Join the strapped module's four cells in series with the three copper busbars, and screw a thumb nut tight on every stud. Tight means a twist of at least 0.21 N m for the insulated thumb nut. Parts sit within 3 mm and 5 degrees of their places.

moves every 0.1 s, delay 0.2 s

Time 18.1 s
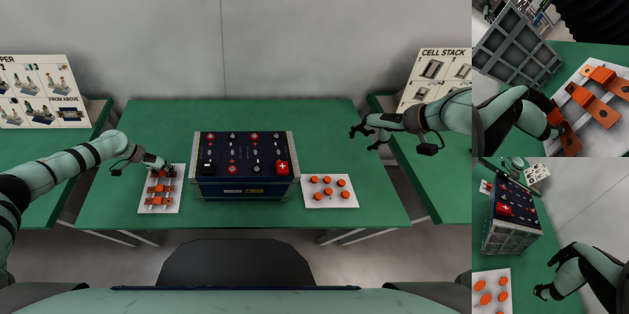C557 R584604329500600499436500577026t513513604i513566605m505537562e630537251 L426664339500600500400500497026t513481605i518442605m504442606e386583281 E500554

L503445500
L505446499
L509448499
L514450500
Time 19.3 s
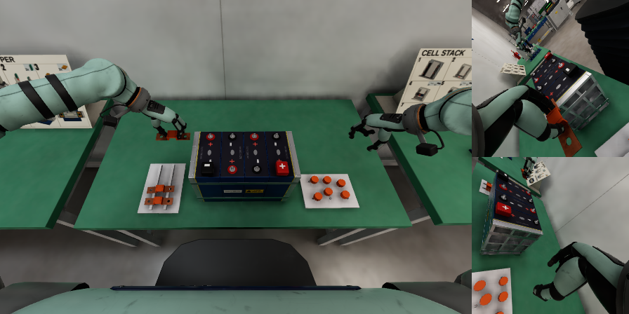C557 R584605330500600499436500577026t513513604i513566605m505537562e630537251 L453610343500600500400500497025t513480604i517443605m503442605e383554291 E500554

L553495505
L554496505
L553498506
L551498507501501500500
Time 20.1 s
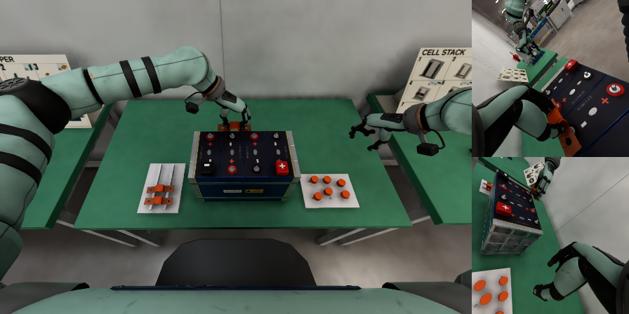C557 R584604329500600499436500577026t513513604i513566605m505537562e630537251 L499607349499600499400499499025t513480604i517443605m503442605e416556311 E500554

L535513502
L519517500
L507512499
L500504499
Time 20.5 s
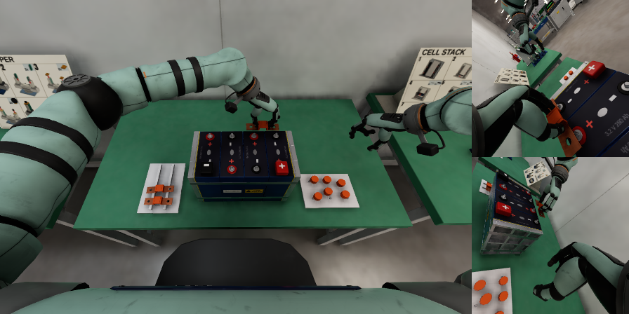C557 R584604329500600499436500577026t513513604i513566605m505537562e630537251 L518610351499600499400499500025t513480604i517443605m503442605e436557314 E500554

hold
hold
hold
L498499497
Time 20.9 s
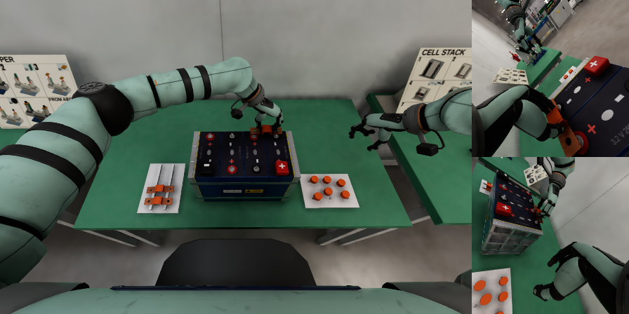C557 R584604329500600500436500577026t513513604i513566605m505537562e630537251 L522615351500600500400500499025t513480604i517443605m503442605e438560314 E500554

L497500495
L496500494
L498501496
L500502500
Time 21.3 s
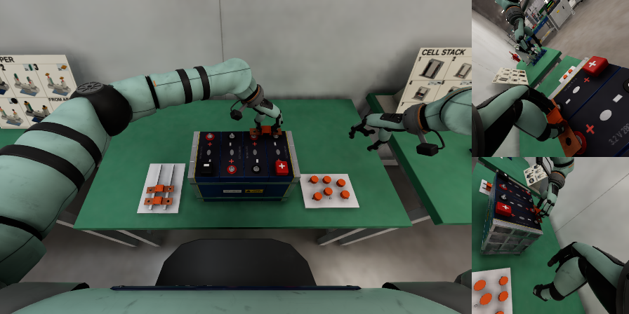C557 R584605329500600499436500577026t513513604i513566605m505537562e630537251 L521615350500600500400500499025t513480604i517443605m503442605e437560314 E500554

L501503501
L500503500
L499503499
L499504499
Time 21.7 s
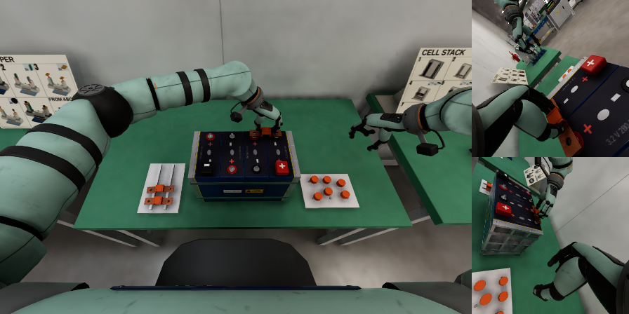C557 R584604329500600500436500577026t513513604i513566605m505537562e630537251 L522617350500600500400500499025t513480604i517443605m503442605e438561313 E500554

L499503499
L498502498
L498501498
hold
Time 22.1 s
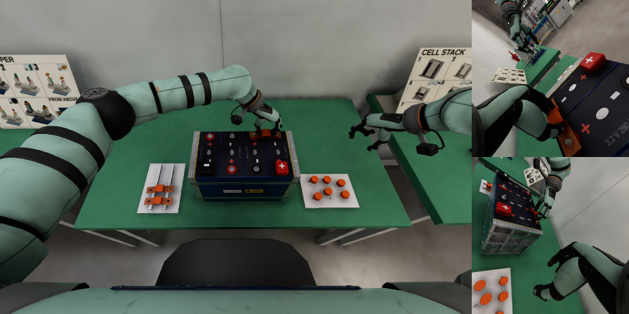C557 R584604329500600499436500577026t513513604i513566605m505537562e630537251 L522619350500600500400500499025t513480604i517443605m503442605e438562313 E500554

hold
Lt500488497i500509498m500505498
L499499499t500497500i500502500m500501500
Lt500501500i500499500m500499500
L498496499t500501500i500498500m500498500
L495486498t500501500i500498500m500498500
L489475496t500502500i500498500m500497500
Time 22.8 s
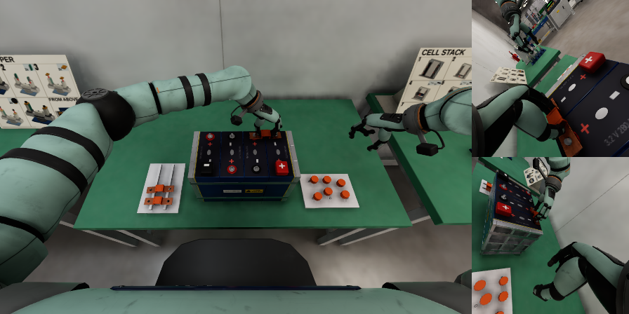C557 R584604329500600499436500577026t513513604i513566605m505537562e630537251 L522619350500600500400500499028t513482604i517441606m503441605e438563313 E500554

L473475491t500504500i500495500m500495500
L457481486e455486497
L449489485e450490492
L447496485499499500500e451495487
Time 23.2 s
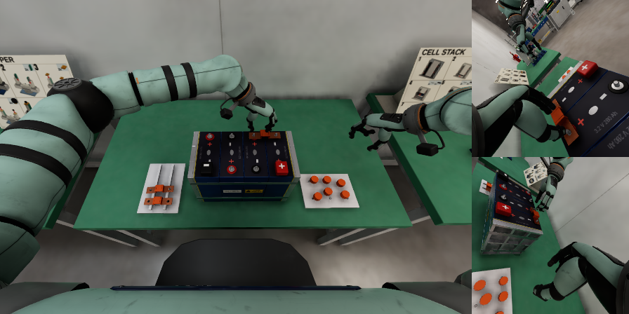C557 R583605329500600499436500577026t513513604i513566605m505537562e629537251 L513611348500600501400500499034t512484604i518437606m503437605e430558314 E500554

L447499484
L446498483
L445498483499499500500
L443498484
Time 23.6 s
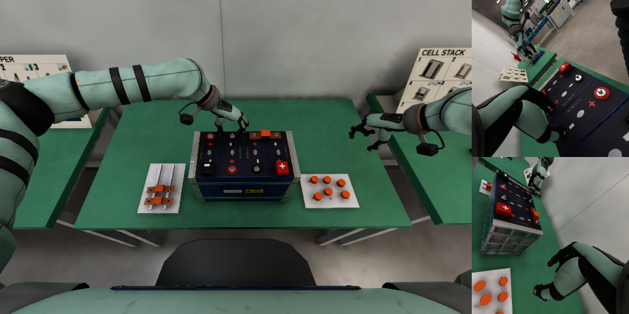C557 R584604329500600500436500577026t513513604i513566605m505537562e630537251 L491609342500600501400500498038t512486604i518435606m503435605e408555308 E500554

L444499484
L446500483499499501500
L447503484
L447508485499499500500e471493466
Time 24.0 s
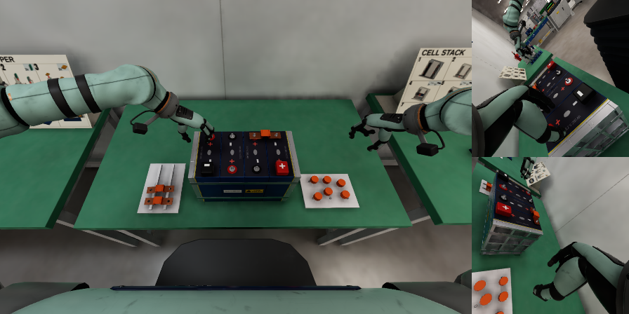C557 R584605329500600500436500577026t513513604i513566605m505537562e630537251 L467609335501600501400501496038t512486604i518435606m503435605e388553296 E500554

L449513486
L452519486499499500500
L457528488
L462536490500499501500
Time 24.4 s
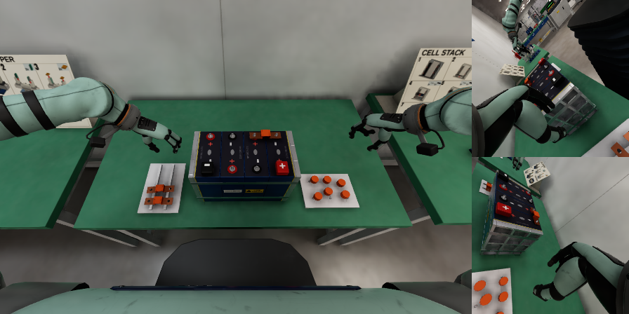C557 R584604329500600500436500577026t513513604i513566605m505537562e630537251 L445613329501600501400501495038t512486604i518435606m503435605e375550281 E500554

L470543491
L478548491
L486552492
L493553494e508530503
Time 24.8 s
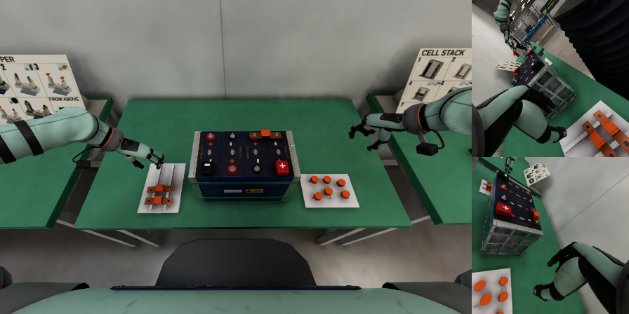C557 R584604330500600500436500577026t513513604i513566605m505537562e630537252 L431628326501600500400501494038t512486604i518435606m503435605e370556272 E500554

L497544497
L498532500
L499517500
hold
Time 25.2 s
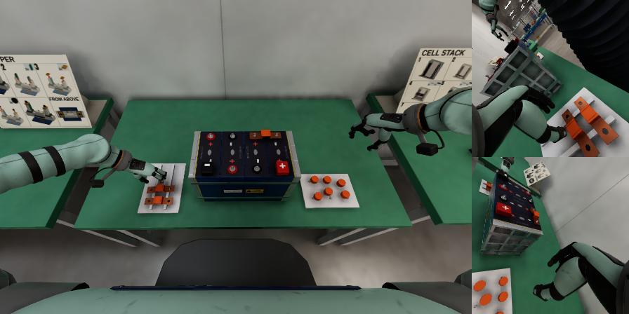C557 R584604330500600500436500577026t513513604i513566605m505537562e630537252 L427652323500600500400500494038t512486604i518435606m503435605e373568271 E500554

hold
hold
L500512500t500503500i500498500m500498500
L499524501
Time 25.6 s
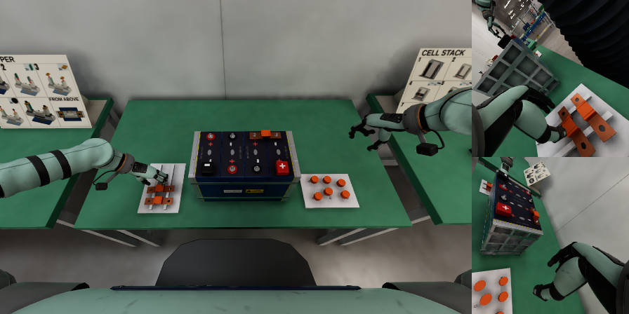C557 R584604330500600500436500577026t513513604i513566605m505537562e630537252 L426655324500600500400500494038t512486604i518435606m503435605e374571272 E500554

L499526502
L498521502500499500500
L499512500
hold
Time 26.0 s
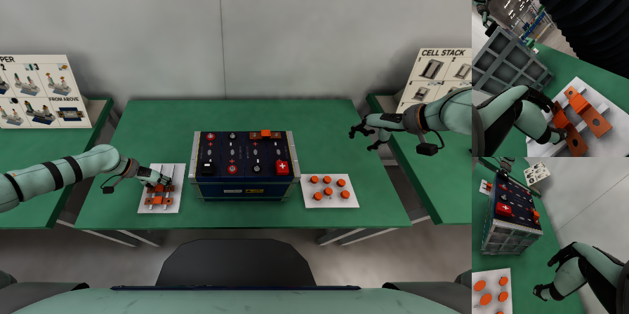C557 R584605330500600499436500577026t513513604i513566605m505537562e630537252 L426665325500600500400500493042t512488604i518433606m503433605e377578272 E500554

hold
hold
L499499500t500496500i500503500m500503500
L498500500t500494500i500505500m500505500
L499500499i500505500m500505500
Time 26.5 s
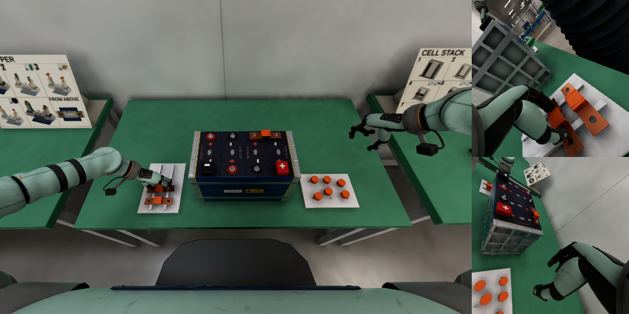C557 R584604330500600500436500577026t513513604i513566605m505537562e630537252 L426667325500600500400500493042t512488604i518433606m503433605e378580273 E500554

L500500499t500495500i500506500m500505500
Lt500496500i500506500m500505500
Lt500496500i500506500m500505500
Lt500499500i500501500m500505500
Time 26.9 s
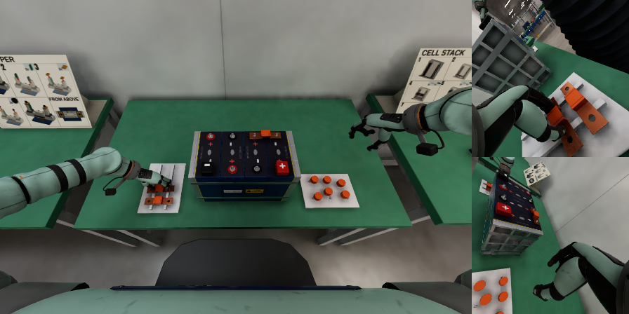C557 R584604330500600499436500577026t513513604i513566605m505537562e630537252 L426667325500600500400500493031t512483604i518439606m503439605e378580272 E500554

Lt500497499i500504499m500501499
L500497499t501489498i500508498m500503499
L500484499t502482495i500512496m501504498
L500469499t502480494i500513496m501506498
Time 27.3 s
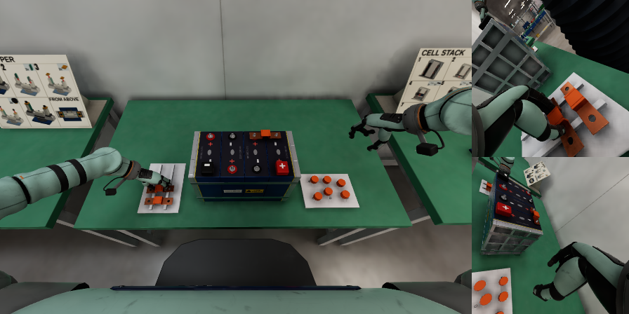C557 R584605330500600500436500577026t513513604i513566605m505537562e630537252 L426667325500600500400500493027t512482605i518442606m503442606e378581273 E500554

L500458499t502480494i499513496m500507498e487470500
L501451499t502481495
L501447501
L501447502
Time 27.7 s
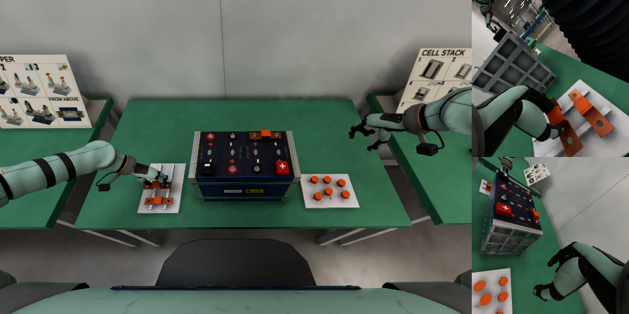C557 R584604330500600499436500577026t513513604i513566605m505537562e630537251 L426656325500600500400500493025t513480604i518443605m504442605e374572272 E500554

L506447503500501499500
L512449504
L518452506499502500500
L524455509e505481514
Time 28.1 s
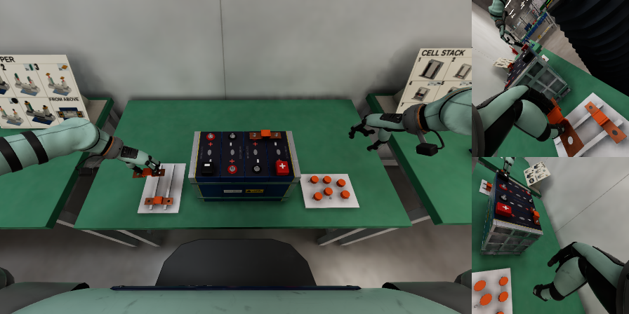C557 R584605330500600499436500577026t513513604i513566605m505537562e630537252 L427634326500600501400500493025t513480604i517443605m503443605e370558270 E500554

L530461512e510486521
L535467515500501499500
L539476517500502499500
L542483518
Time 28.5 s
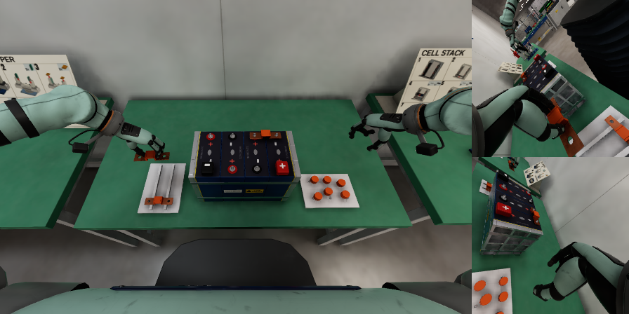C557 R584604330500600499436500577026t513513604i513566605m505537562e630537252 L437615330500600500400500495025t513480604i517443605m503443605e372550276 E500554

L544491517500501500500
L545496517
L546498518501501500500
L547497520
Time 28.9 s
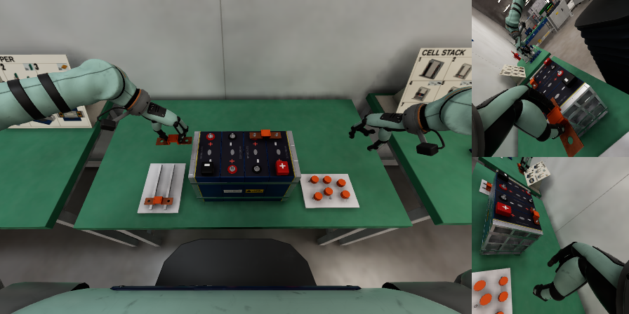C557 R584604329500600499436500577026t513513604i513566605m505537562e630537251 L456608338500600499400500497025t513480604i517443605m503443605e381551289 E500554

L546500519501501499500e539504528
L542505516
L531512510
L518517505
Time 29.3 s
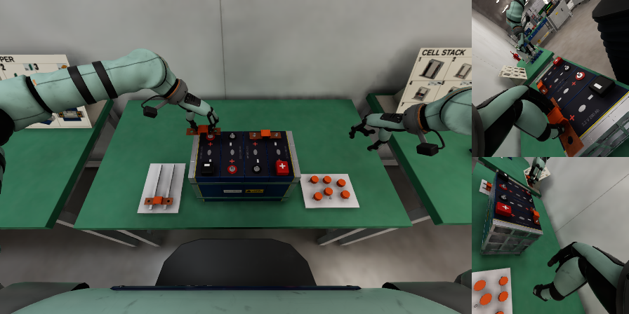C557 R584605329500600499436500577026t513513604i513566605m505537562e630537251 L476608346500600499400500499025t513480604i517443605m503443605e397554303 E500554

L506511502t501481495m501506498
hold
L498500499
hold
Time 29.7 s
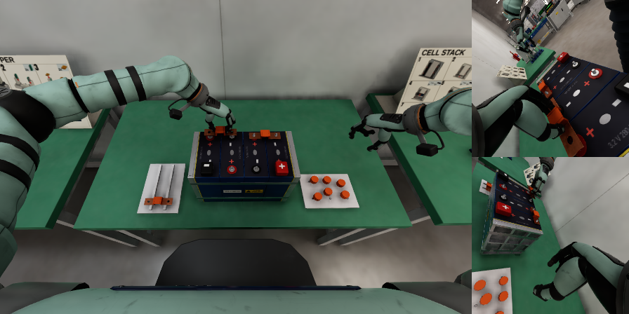C557 R584605329500600499436500577026t513513604i513566605m505537562e630537251 L486613350500600499400500499025t513480604i517443605m503443605e406558307 E500554

hold
hold
L499499499
L499502500
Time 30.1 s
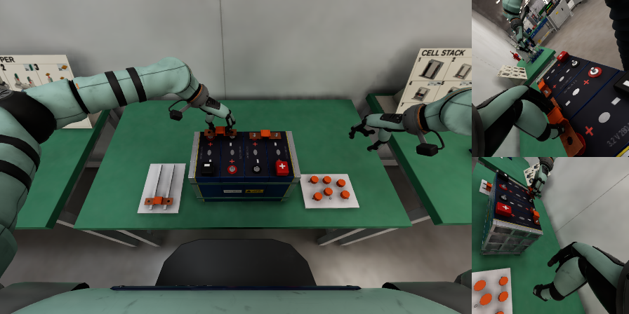C557 R584605329500600500436500577026t513513604i513566605m505537562e630537251 L486614350500600500400500499025t513480604i517443605m504443605e406558307 E500554

L499504501
L500504500
L501504500
L500504499
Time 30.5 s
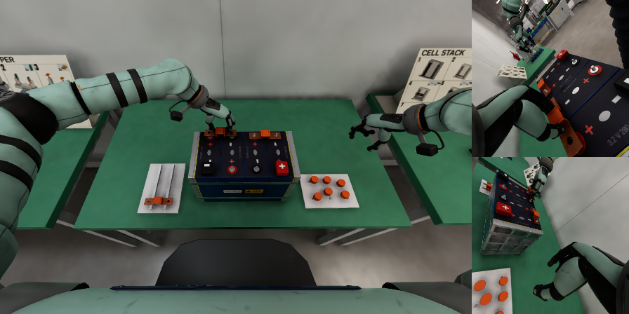C557 R584605329500600499436500577026t513513604i513566605m505537562e630537251 L486615350500600500400500499025t513480604i517443605m504443605e407559307 E500554

L498504498
L498505498
L499505499
L499503499
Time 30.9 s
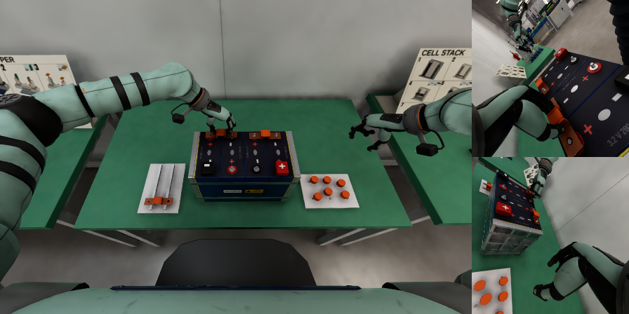C557 R584605329500600499436500577026t513513604i513566605m505537562e630537251 L486618350500600500400500499025t512480604i517443605m504443605e407561307 E500554

L499501499
hold
hold
Lt501482495i500511497
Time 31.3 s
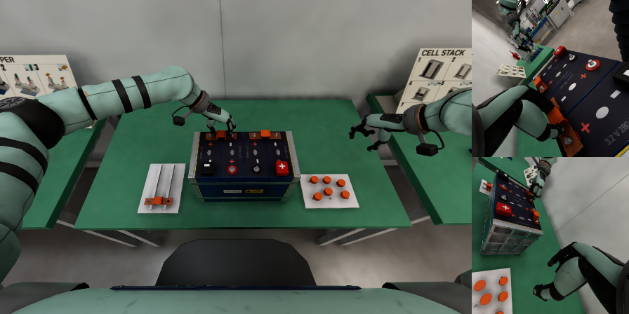C557 R584605329500600500436500577026t513513604i513566605m505537562e630537251 L486620351500600500400500499025t512480604i517443605m504443605e408562307 E500554

L499499499t500492498i500505499m500503499
L499498499t500501500i500499500m500499500
L498496499t500501500
L495486497t500501500i500498500m500498500
L490476493t500502500i500498500m500498500
L476476483t500504500i500497500m500496500
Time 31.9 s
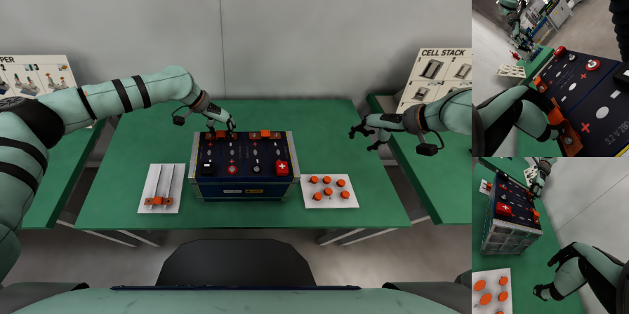C557 R584605329500600499436500577026t513513604i513566605m505537562e630537251 L486619351500600500400500499028t512482604i517442605m504441605e407562307 E500554

L463481473i500495500m500495500
L457490471
L455496472e463490472
L455500472
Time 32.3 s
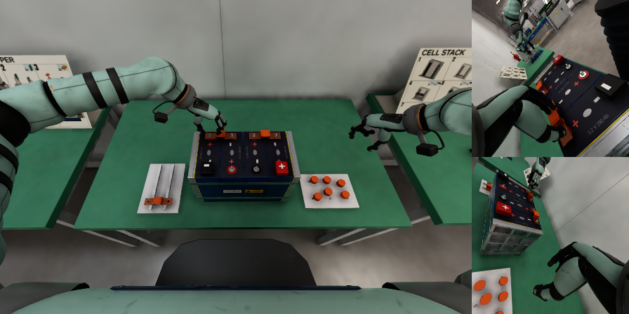C557 R584605329500600499436500577026t513513604i513566605m505537562e630537251 L476610344500600501400500499035t512485604i517438606m503437605e396556302 E500554

L456502471
L458505471
L458509471
L458516473
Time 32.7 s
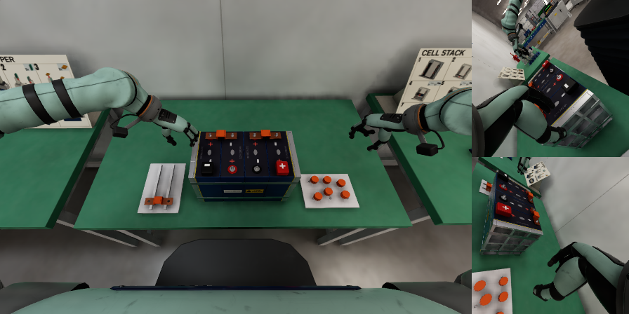C557 R584605329500600500436500577026t513513604i513566605m505537562e630537251 L457610332501600501400501499038t512486604i518436605m503435605e380552288 E500554

L459522475
L463529478
L468536480
L474541484e496512488
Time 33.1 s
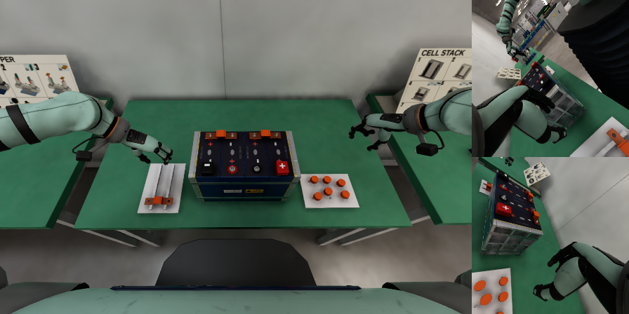C557 R584605330500600500436500577026t513513604i513566605m505537562e630537252 L439617321501600501400501499038t512486604i518436605m503435605e370550272 E500554

L480545489e499517494
L487548493e503525500
L493548495
L497541496
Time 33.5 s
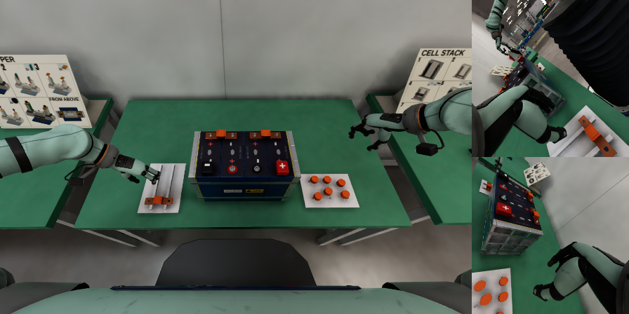C557 R584605330500600500436500577026t513513604i513566605m505537562e630537252 L428635315501600500400501499038t512486604i518436605m503435605e367556266 E500554

L500531498
L501517498
L501504499
hold
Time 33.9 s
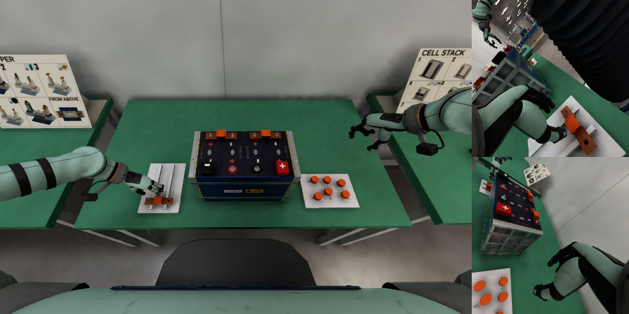C557 R584604330500600500436500577026t513513604i513566605m505537562e630537252 L426654313501600499400501499038t512486604i518436605m503435605e370567266 E500554

hold
L500512499t500502500i500498500m500498500
L500525500i500497500
L499526499m500498500
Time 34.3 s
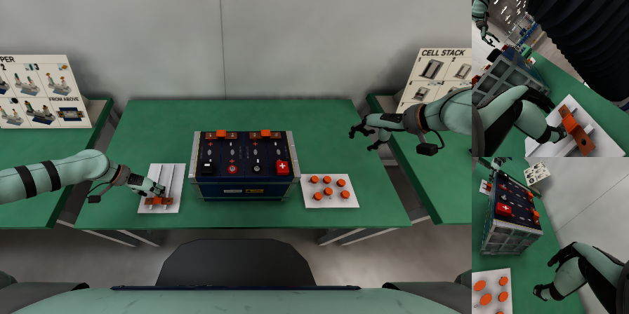C557 R584604330500600500436500577026t513513604i513566605m505537562e630537252 L426655313500600500400500499038t512486604i518436605m503435605e370568267 E500554

L499521499
L500512499
L500503499
hold
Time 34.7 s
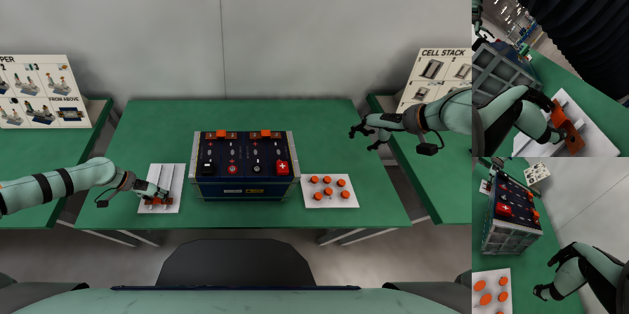C557 R584604330500600499436500577026t513513604i513566605m505537562e630537252 L426666313501600500400501499042t512488604i518433605m503433605e374577267 E500554

hold
Lt501497500i500503500m500503500
L500499498t501494500i500505500m500505500
Li500505500m500505500
L501500498t500495500i500505500m500505500
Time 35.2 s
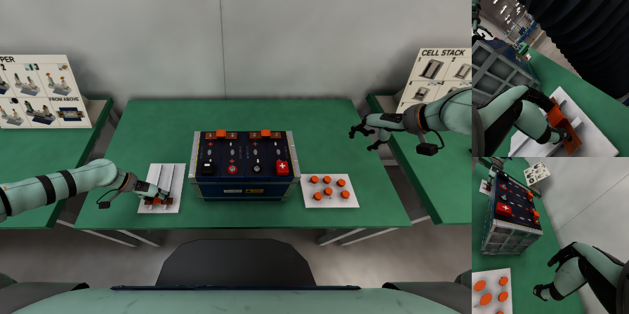C557 R584604330500600500436500577026t513513604i513566605m505537562e630537252 L426667313500600500400500499042t512488604i518433605m503433605e374577267 E500554

Lt500496500i500506500m500505500
L500499499t500496500i500506500m500505500
Lt500496500i500501500m500501500
Lt500496499i500503499m500501499
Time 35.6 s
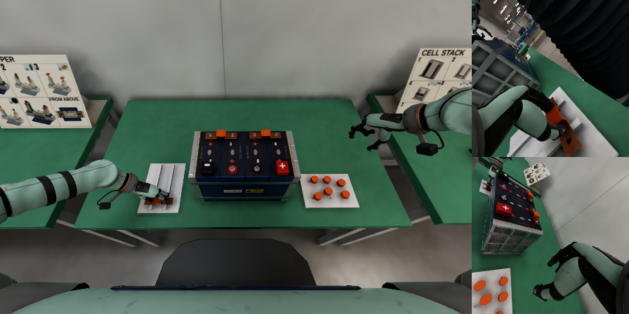C557 R584604330500600500436500577026t513513604i513566605m505537562e630537252 L426667313500600500400500499029t513481605i518440606m503440606e374578267 E500554

L500496500t501489497i500507498m500503498
L500484499t501482495i500512497m500507498
L500469499t501482495i500512497e491476501
L501457499t501482495i499513496m500507498
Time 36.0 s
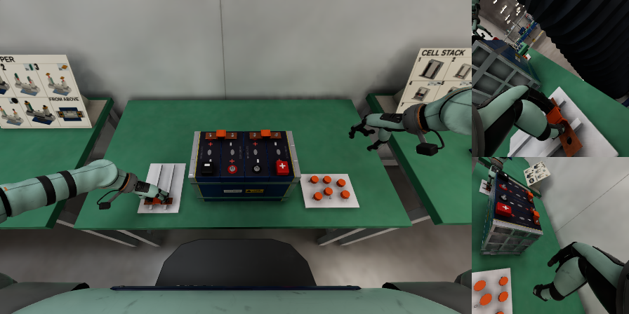C557 R584604330500600499436500577026t513513604i513566605m505537562e630537252 L426667313500600500400500499026t513480604i518441605m503441605e374577267 E500554

L503450498
L505448499
L506448500i500512497
L509449501
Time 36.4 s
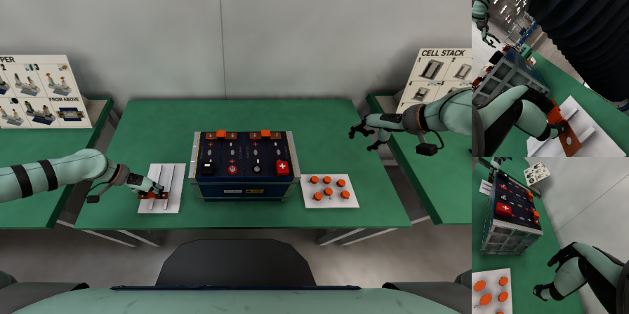C557 R584605330500600499436500577026t513513604i513566605m505537562e630537252 L427650313500600500400500499025t513480604i517443605m503442605e369565266 E500554

L513450501
L519453501
L525457501
L532463502
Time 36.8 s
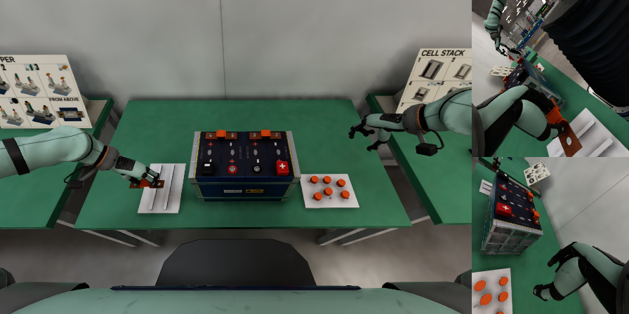C557 R584605330500600499436500577026t513513604i513566605m505537562e630538252 L431628313500600500400500499025t513480604i518443605m503442605e367552265 E500554

L539470504e510494524
L544478504
L547484503
L548490502
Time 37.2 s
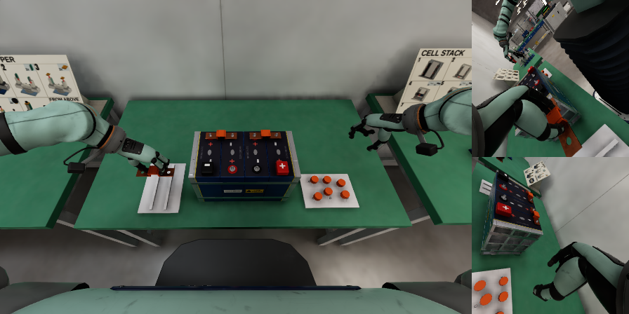C557 R584604330500600500436500577026t513513604i513566605m505537562e630537252 L445612314500600500400500499025t513480604i518443605m503442605e369547271 E500554

L549494501
L550497501
L551498502
L551499502
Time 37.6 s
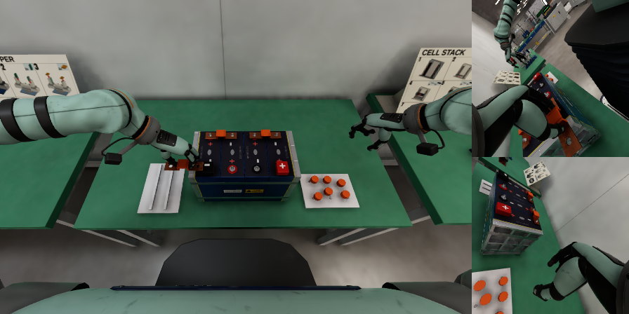C557 R584604329500600499436500577026t513513604i513566605m505537562e630537251 L466608315500600500400500499025t513480604i518443605m503442605e379550286 E500554

L550499503
L548502504
L544506504
L531513502
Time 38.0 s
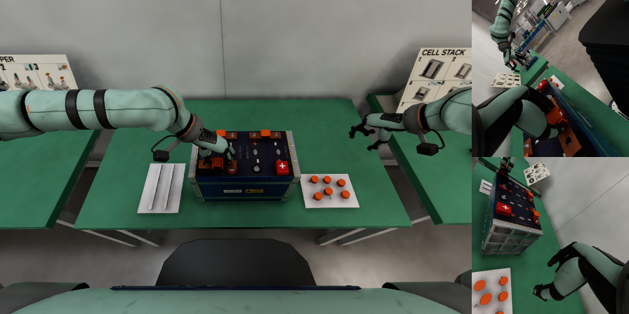C557 R584604329500600499436500577026t513513604i513566605m505537562e630537251 L488608317500600499400500499025t513480604i518443605m503442605e395554301 E500554

L517517499t502481494
L506511498
L500503498
hold
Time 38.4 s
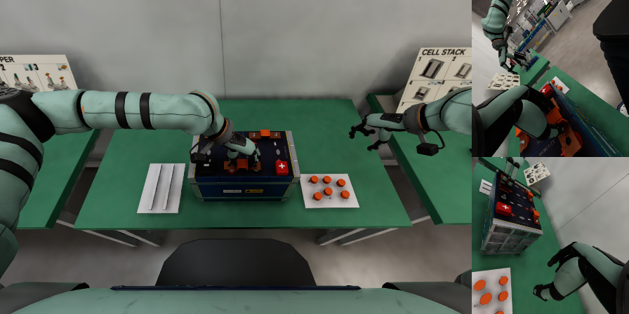C557 R584605329500600499436500577026t513513604i513566605m505537562e630537251 L503613318500600500400500499025t513480604i518443605m503442605e408559308 E500554

L499499499
hold
hold
L499499500
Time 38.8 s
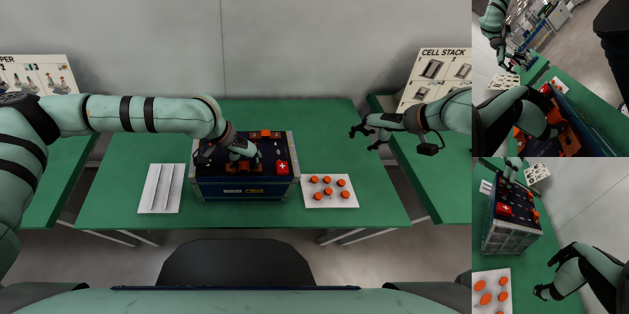C557 R584604329500600500436500577026t513513604i513566605m505537562e630537251 L503615318500600500400500499025t513479604i518442605m503442605e409560308 E500554

L498500502500499500500
L498501503
L498501504500499500500
L500502503
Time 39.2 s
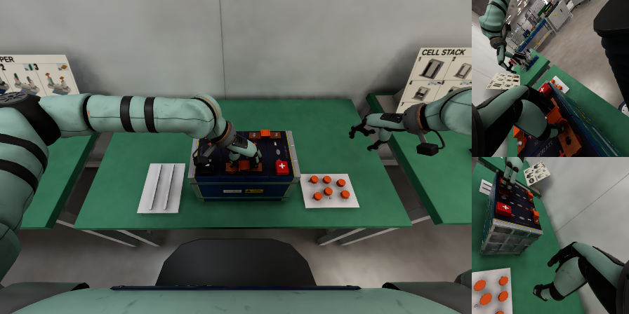C557 R584604329500600499436500577026t513513604i513566605m505537562e630537251 L503615318500600500400500498025t513479604i518442605m503442605e409560308 E500554

L501502502
L501503501
L500503500
L499505500
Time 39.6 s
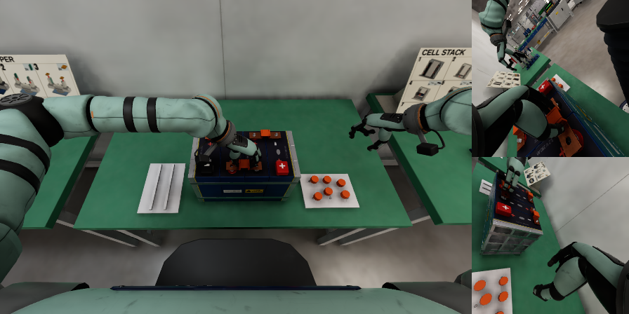C557 R584604329500600499436500577026t513513604i513566605m505537562e630537251 L503616320500600500400500498025t513479604i518442605m503442605e409561308 E500554

L499498500
hold
hold
hold
